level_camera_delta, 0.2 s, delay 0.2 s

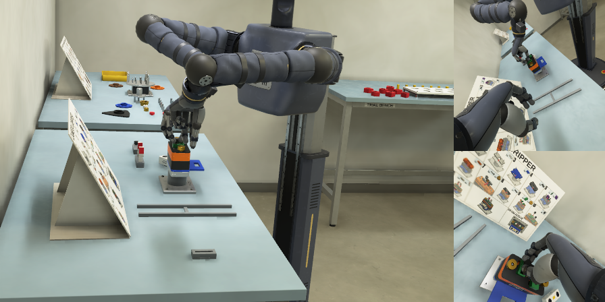R -116 479 1848, 0 100 0, -99 0 -14, 8, tips 15 34 124, 24 55 126, 6 59 126, -10 43 56, -22 42 51. L -59 403 1537, 0 100 0, 30 0 -96, 26, tips 14 -26 124, 24 -67 125, 6 -67 125, -10 -40 66, -22 -39 60. Base. Camera 1490, 2 27 96, 100 -8 0

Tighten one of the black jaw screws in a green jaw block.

R501500500500500500501t500498500i500502500m500502500r499500499l500500500 L500500500500500500501t500500500i500500500m500500500r500500500l500500500 B500500500
